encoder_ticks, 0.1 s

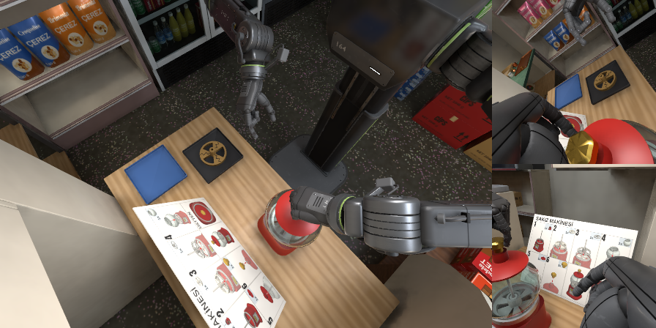R joints 74 53 -77 132 53 -52 92, 443 -25 1163, -9 63 -77, 99 14 0, 37, tips 12 5 104, 12 74 106, 6 36 62, -9 34 55, -18 32 50. L joints 108 57 -109 100 120 -55 -38, 514 189 1165, 0 1 -100, -32 95 1, 19, tips 13 -19 105, 12 -62 105, 5 -38 52, -8 -36 47, -18 -35 43. Torso joints 853. Base. Camera 682 199 1667, -25 -31 -92, -77 64 -1
2884,2646,1177,3552,2653,1454,3097,37,12,5,104,12,74,106,6,36,62,-9,34,55,-18,32,50,3279,2694,811,3187,3417,1427,1617,19,13,-19,105,12,-62,105,5,-38,52,-8,-36,47,-18,-35,43,853,0,0,2048

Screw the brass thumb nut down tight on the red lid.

2884,2646,1177,3552,2653,1454,3096,37,12,5,104,12,74,106,6,36,62,-9,34,55,-18,33,49,3403,2715,677,3328,3127,1549,2175,21,14,-17,104,12,-64,105,5,-38,52,-8,-36,47,-18,-35,43,853,0,0,2048
